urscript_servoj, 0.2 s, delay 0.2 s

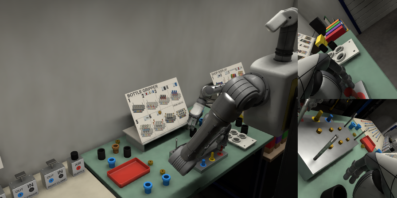R joints 43 44 -63 93 89 -50 -67, 589 -136 79, 17 5 -98, -25 97 0, 55, tips 13 15 134, 26 86 135, 7 87 136, -11 43 71. L joints 23 24 -74 119 27 -63 1, 335 -77 77, 0 0 -100, -8 100 0, 13, tips 16 -34 134, 26 -63 135, 6 -63 135, -11 -46 60. Torso joints 913. Base. Camera -430 1126 1016, 69 -59 -42, -66 -75 -1
servoj([0.7588, 0.7662, -1.0974, 1.6161, 1.5455, -0.8805, -1.1653]) # right
rq_move(119) # right
set_thumb([0.013, 0.015, 0.134]) # right
set_index([0.026, 0.086, 0.135]) # right
set_middle([0.007, 0.087, 0.136]) # right
set_ring([-0.011, 0.043, 0.071]) # right
servoj([0.3937, 0.4168, -1.2906, 2.0844, 0.4750, -1.0926, 0.0107]) # left
rq_move(222) # left
set_thumb([0.016, -0.034, 0.134]) # left
set_index([0.026, -0.063, 0.135]) # left
set_middle([0.006, -0.063, 0.135]) # left
set_ring([-0.011, -0.046, 0.060]) # left
set_torso([0.913])
set_base([0.000, 0.000, 0.0000])

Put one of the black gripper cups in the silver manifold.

servoj([0.7388, 0.7207, -1.1044, 1.5366, 1.5456, -0.8634, -1.2255]) # right
rq_move(118) # right
set_thumb([0.012, 0.014, 0.134]) # right
set_ring([-0.011, 0.044, 0.070]) # right
servoj([0.3797, 0.4111, -1.3002, 2.0422, 0.4649, -1.0541, -0.0080]) # left
rq_move(254) # left
set_thumb([0.016, -0.049, 0.129]) # left
set_index([0.024, -0.055, 0.132]) # left
set_middle([0.006, -0.055, 0.132]) # left
set_ring([-0.011, -0.045, 0.061]) # left
set_base([0.000, 0.000, 0.0004])
